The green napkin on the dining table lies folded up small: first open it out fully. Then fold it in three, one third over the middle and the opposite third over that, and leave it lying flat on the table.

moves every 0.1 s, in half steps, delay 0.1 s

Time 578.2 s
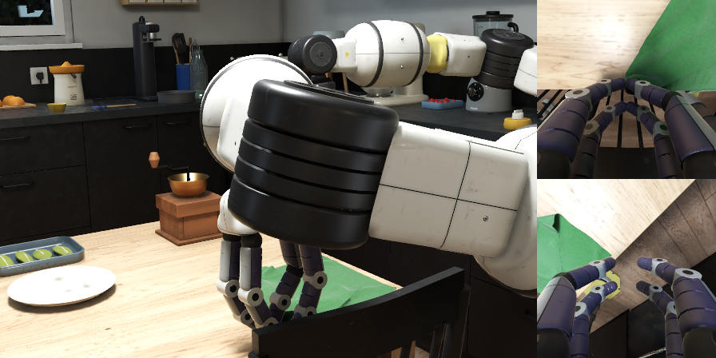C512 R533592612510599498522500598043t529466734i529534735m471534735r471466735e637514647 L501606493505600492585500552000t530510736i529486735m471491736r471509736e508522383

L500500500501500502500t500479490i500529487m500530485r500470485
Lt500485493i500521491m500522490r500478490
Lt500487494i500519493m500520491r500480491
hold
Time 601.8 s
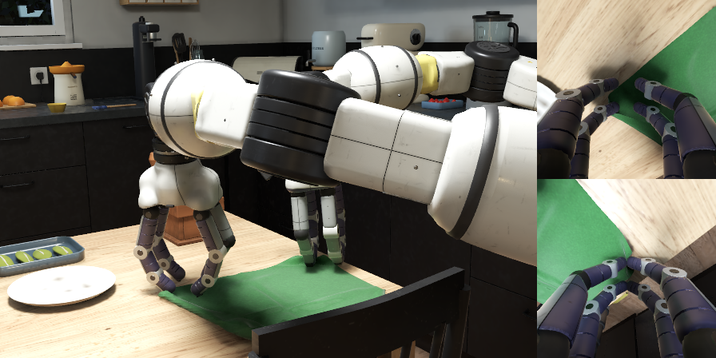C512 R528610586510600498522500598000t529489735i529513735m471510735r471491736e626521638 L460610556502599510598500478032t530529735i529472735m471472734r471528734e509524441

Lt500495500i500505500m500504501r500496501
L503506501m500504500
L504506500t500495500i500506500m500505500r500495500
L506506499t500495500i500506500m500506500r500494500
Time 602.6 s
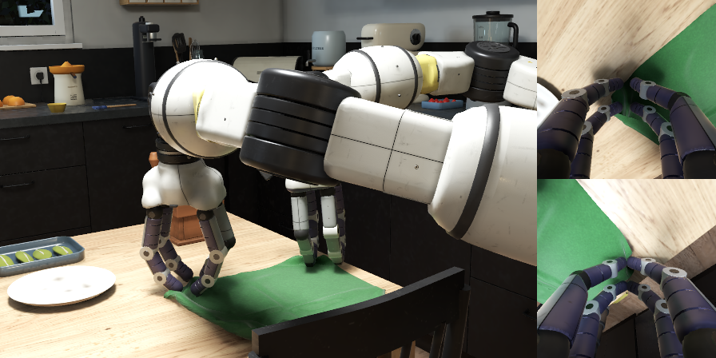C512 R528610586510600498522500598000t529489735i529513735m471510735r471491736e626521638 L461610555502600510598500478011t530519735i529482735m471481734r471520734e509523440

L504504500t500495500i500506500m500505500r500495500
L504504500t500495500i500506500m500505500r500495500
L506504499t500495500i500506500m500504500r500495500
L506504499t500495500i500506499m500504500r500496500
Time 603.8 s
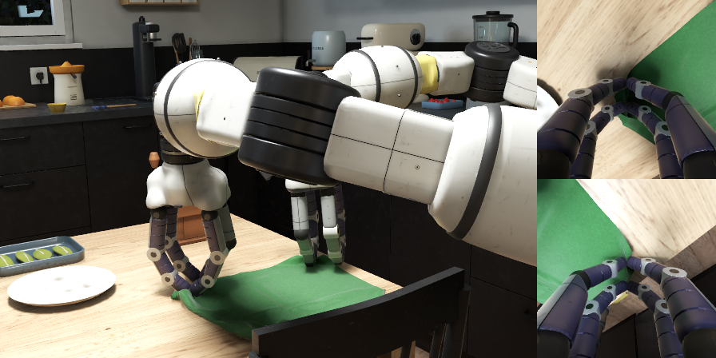C512 R528610586510600498522500598000t529489735i529513735m471510735r471491736e626521638 L463610555502599510598500478000t530511736i529489736m471487734r471511734e508523438

hold
hold
hold
hold
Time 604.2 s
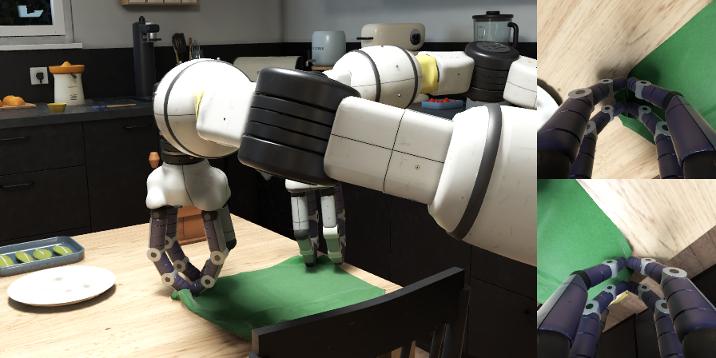C512 R528610586510600498522500598000t529489735i529513735m471510735r471491736e626521638 L463610555502599510598500478000t530511736i529489736m471488734r471511734e508523438

hold
hold
hold
hold
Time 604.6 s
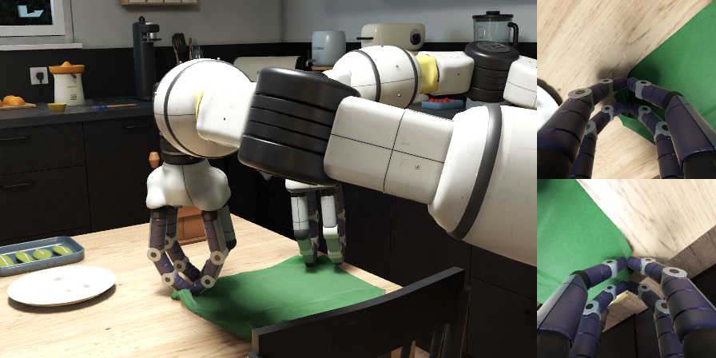C512 R528610586510600498522500598000t529489735i529513735m471510735r471491736e626521638 L463610555502599510598500478000t530511736i529489736m471488734r471511734e508523438

hold
hold
hold
hold
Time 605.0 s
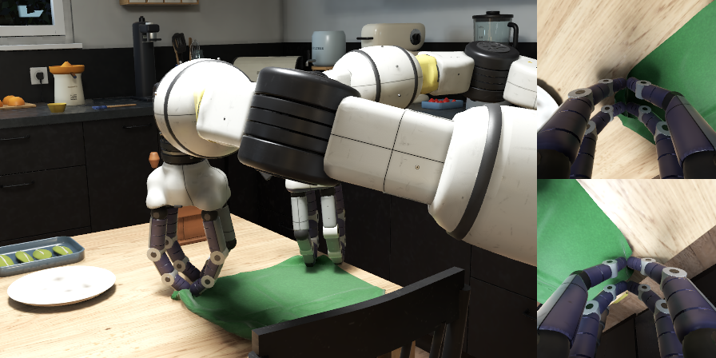C512 R528610586510600498522500598000t529489735i529513735m471510735r471491736e626521638 L463610555502599510598500478000t530511736i529489736m471488734r471511734e508523438

R504488495 L502486496
R508468490 L506466491
R513444483500500500500 L513444483
R516432476 L516432476501500502500
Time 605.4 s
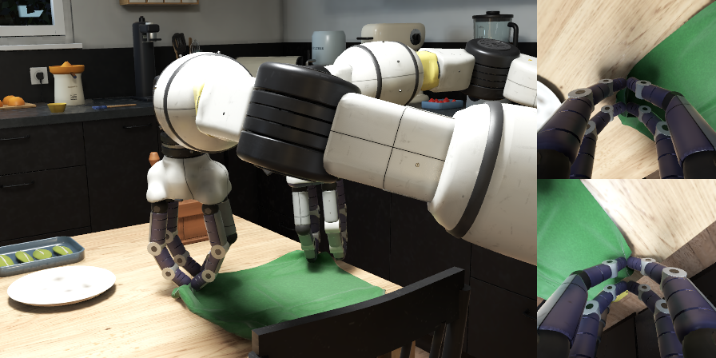C512 R529605584510599498522500598000t529489735i529513735m471510735r471491736e627519638 L464605554502599510598500478000t530511736i529489736m471488734r471511734e508521437

R521424469500500504500 L521424469500500504500
R526418461498500508500 L527418463501500506500e509444450
R532416457498500508500t500521490i500472486m500472486r500529485e528448504 L531414458501498506500t500476488i500533483m500530485r500472485
R533416454497500507500i500471486m500471486r500530485e526450501 L532414453501498506500t500474487i500536481m500533483r500469483
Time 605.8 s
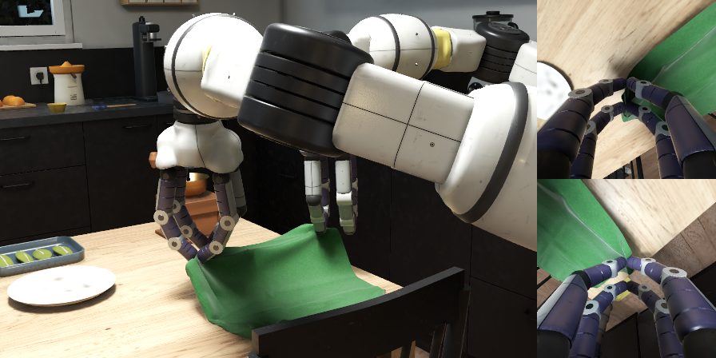C512 R533588577504600497522502597000t529489735i529513735m471510735r471491736e631511638 L469588547497599512598506479000t530511736i529489736m471488734r471511734e509511427

R534420452497500507500t500523489i500468484m500468484r500533483e525454499 L531418451500500504500
R535422450497500507500t500526487i500465482m500465481r500536481e525456499 L533418450499500505500
R539422448497500507500e524458497 L536420448499500505500
R540424446494500506500e523460495 L538422447499500505500
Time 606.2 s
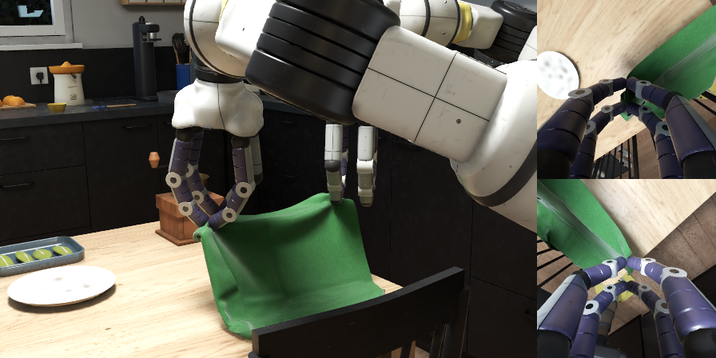C512 R541571566497600497522504597000t529489735i529513735m471510735r471491736e637499639 L476570536490599513597513480000t530511736i529489736m471488734r471511734e513500413

R539428444494498506500e522462494 L539426444500500504500
R539430444497498507500 L539428444500498504500
R541430440497500507500 L541426440499498505500
R542430437497500507500 L543426439499500505500
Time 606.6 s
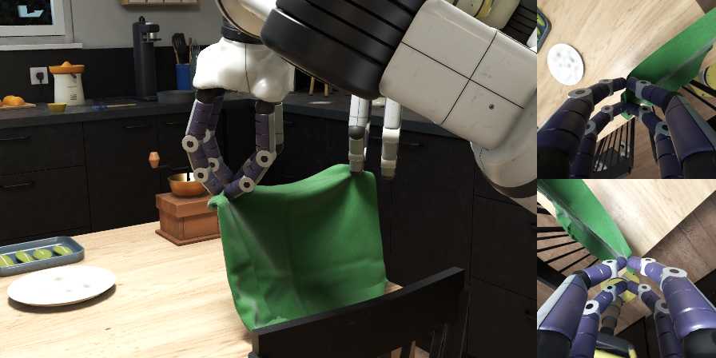C512 R549555554490599495521507597000t529489735i529513735m471510735r471491736e643490638 L484554524483597515596519481000t530511736i529489736m471488734r471511734e517493398

R543436439497498507500 L541432440498500504500
R543438436497498507500 L542438437498498504500e526474447
R543442436497500507500 L545440435499498505500e529474443
R545446435495500508500 L544442434499500505500e529480443
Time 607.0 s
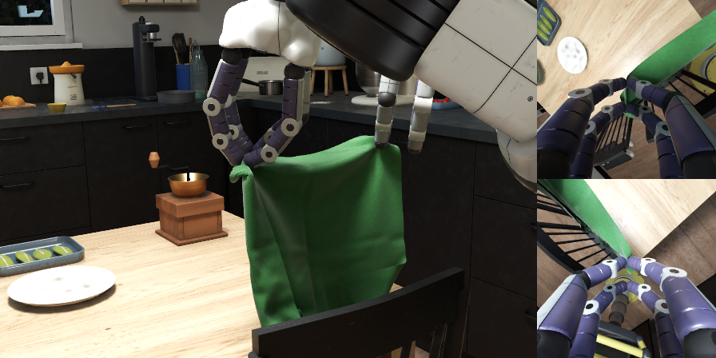C512 R558541540483598494521510597000t529489735i529513735m471510735r471491736e648481634 L493539510477596516595526482000t530511736i529489736m471488734r471511734e523487385

R543454436496498505500 L541452436499500503500r500469484e524488448
R537464445496498505500 L535464446499500503500
R529476455498498504500e511476484 L529474455
R523482465 L525482464497498502500
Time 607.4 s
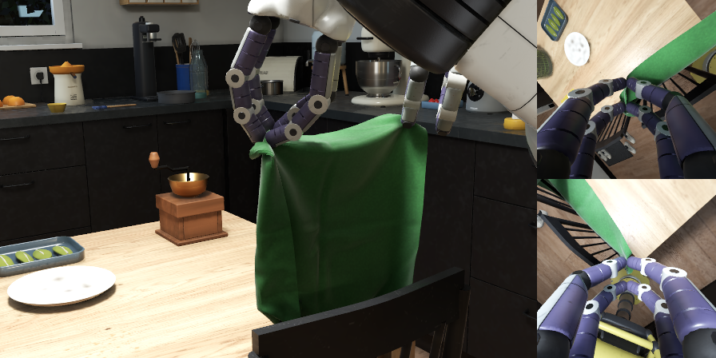C512 R567531527478597492519513597000t529489735i529513735m471510735r471491736e651473630 L502529497472594518593531482000t530511736i529489736m471488734r471511734e528485371

R511492479497500499500 L514490480
R502500496497500499500
R499502503
Rt500521490i500472486m500472486r500529485 L498500501498500497500t499476488i500533483m500530485r500472485
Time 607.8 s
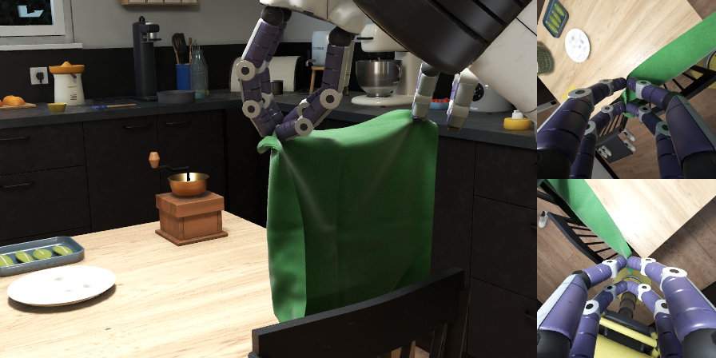C512 R569530524477597492519513597000t529489735i529513735m471510735r471491736e652470627 L504528494471594517593532483000t530511736i529489736m471488734r471511734e530485367

Rt500515494i500480492m500479491r500521491 Lt499482492i500526488m500522490r500479490
Rt500513494i500482493m500482492r500519492 Lt499486494i500519492m500516494r500486494
hold
Rt500514494
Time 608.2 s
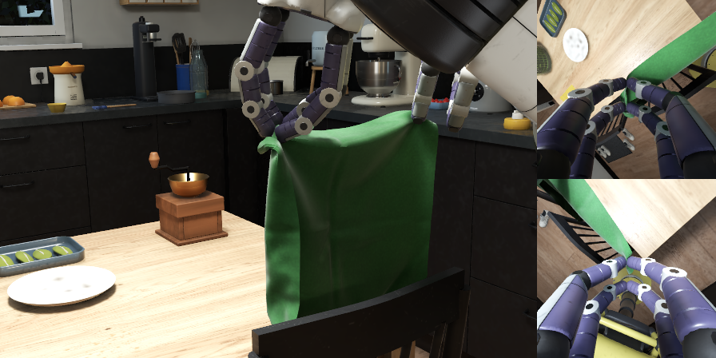C512 R569530524477597491519513597000t529489736i529513736m471511736r471491736e652471628 L504528494472595516594530482000t530511736i529489736m471487735r471512734e530485368

Lm500516493
Ri500482492
hold
hold
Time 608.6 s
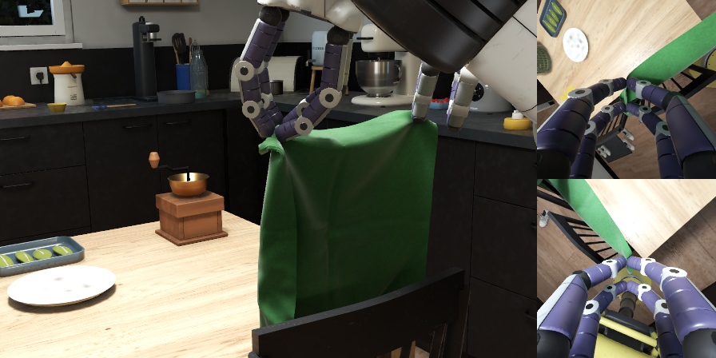C512 R569530524477597491519513597000t529489736i529513736m471511736r471491736e652471628 L504528494472595516594531482000t530512736i529489736m471488735r471512735e530485368

hold
hold
hold
hold
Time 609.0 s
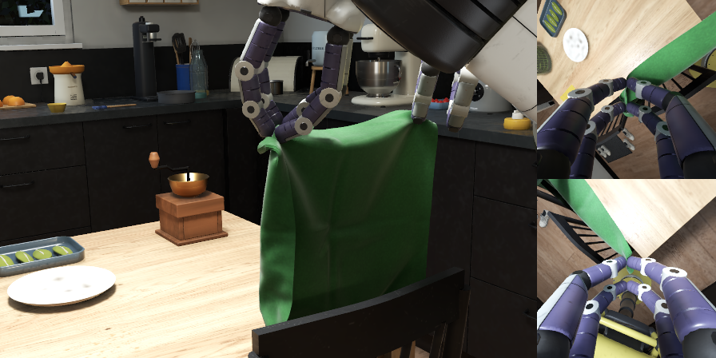C512 R569530524477597491519513597000t529489736i529513735m471511736r471491736e652471628 L504528494472595516594531482000t530512736i529489736m471488735r471512735e530485368

hold
hold
hold
hold
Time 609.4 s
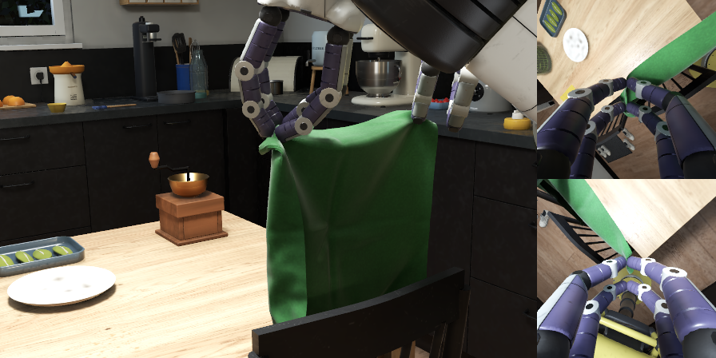C512 R569530524477597491519513597000t529489736i529513735m471511736r471491736e652471628 L504528494472595516594531482000t530512736i529489736m471488735r471512735e530485368

hold
hold
hold
hold
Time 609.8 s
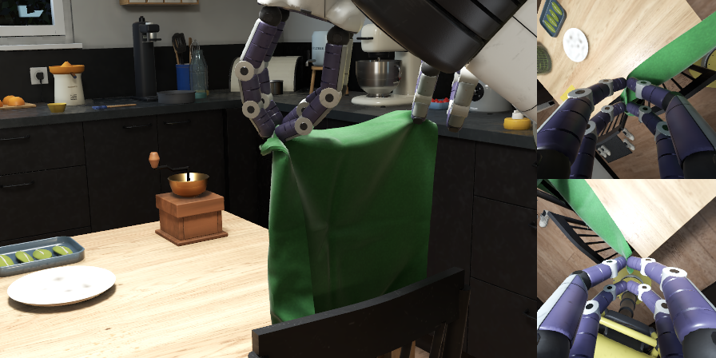C512 R569530524477597491519513597000t529489736i529513735m471511736r471491736e652471628 L504528494472595516594531482000t530512736i529489736m471488735r471512735e530485368

hold
hold
hold
hold
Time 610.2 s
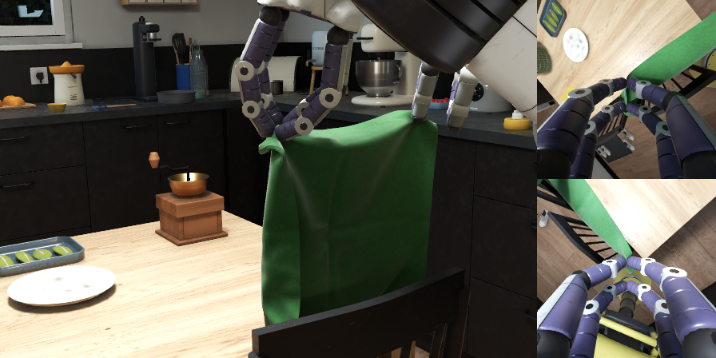C512 R569530524477597491519513597000t529489736i529513735m471511736r471491736e652471628 L504528494472595516594531482000t530512736i529489736m471488735r471512735e530485368

hold
hold
hold
hold
